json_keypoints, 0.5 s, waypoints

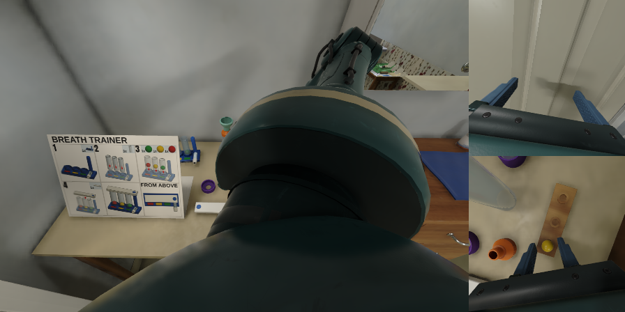R 198 -539 37, 21 -16 -97, -62 -78 0, 42. L 318 465 610, 96 27 -7, 27 -96 0, 110. Base. Head -65 46. Camera 64 -73 634, 30 -63 -72, -90 -43 0
{"right": {"points": [172.9, -520.2, 152.5, 216.8, -515.4, 36.8, 178.6, -563.6, 36.6]}, "left": {"points": [202.8, 432.4, 618.1, 335.8, 402.7, 609.7, 300.1, 527.8, 609.7]}, "base": [0.0, 0.0, 0.000], "head": [-1.127, 0.800]}

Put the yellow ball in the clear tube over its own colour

{"right": {"points": [173.3, -520.6, 141.1, 204.6, -531.0, 25.2, 191.3, -548.0, 25.1]}, "left": {"points": [202.9, 432.7, 618.0, 335.9, 403.0, 609.6, 300.2, 528.0, 609.7]}, "base": [-0.1, 0.0, 0.000]}
